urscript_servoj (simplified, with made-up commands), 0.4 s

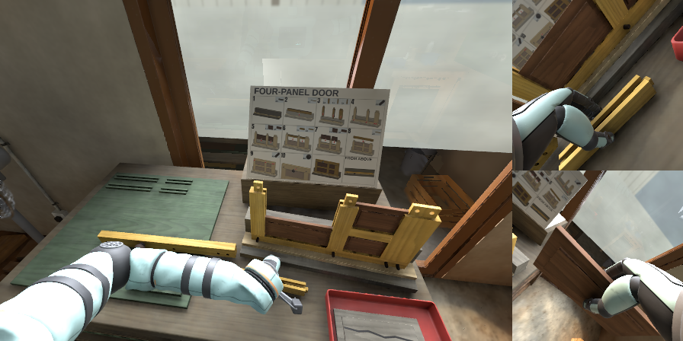R joints 29 104 -11 97 119 -78 36, 454 -480 1208, 0 0 -100, 100 0 0, 9, tips 13 26 105, 21 47 106, 5 48 105. L joints 45 33 -73 115 45 -107 121, 390 58 857, 1 0 -100, -100 -1 -1, 19, tips 13 -20 105, 20 -52 106, 6 -52 106. Torso joints 318. Base. Head 14 36. Camera 107 19 1459, 75 20 -62, 25 -97 -2
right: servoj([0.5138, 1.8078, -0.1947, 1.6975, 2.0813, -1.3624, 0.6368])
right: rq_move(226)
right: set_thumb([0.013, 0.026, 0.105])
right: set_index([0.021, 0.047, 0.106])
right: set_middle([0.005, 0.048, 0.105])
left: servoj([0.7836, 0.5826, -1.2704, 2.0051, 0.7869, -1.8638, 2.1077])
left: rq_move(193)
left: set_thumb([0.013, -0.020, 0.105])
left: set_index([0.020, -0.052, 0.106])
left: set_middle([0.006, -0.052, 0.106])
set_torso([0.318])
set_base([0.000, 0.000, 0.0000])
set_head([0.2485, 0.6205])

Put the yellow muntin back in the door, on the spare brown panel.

right: servoj([0.5140, 1.8086, -0.1943, 1.6977, 2.0824, -1.3628, 0.6369])
right: rq_move(255)
right: set_thumb([0.016, 0.041, 0.100])
right: set_index([0.018, 0.039, 0.103])
right: set_middle([0.005, 0.044, 0.103])
left: rq_move(246)
left: set_thumb([0.014, -0.034, 0.101])
left: set_index([0.019, -0.047, 0.103])
left: set_middle([0.005, -0.045, 0.102])
set_base([0.000, 0.000, 0.0005])
